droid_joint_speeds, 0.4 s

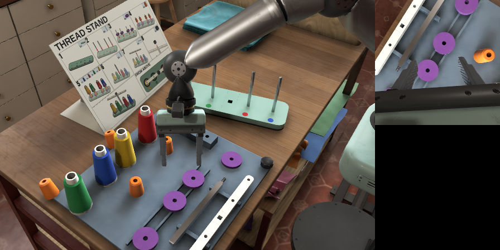R joints -37 48 10 73 23 59 83, 442 510 110, -29 36 -89, 78 62 -1, 72. Torso joints 480. Base. Camera 97 969 762, 43 -60 -68, -81 -59 1

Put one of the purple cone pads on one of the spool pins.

[-0.10, 0.27, 0.09, -0.26, 0.08, -0.04, 0.00, 0.34, 0.000, 0.000, 0.000, 0.000]
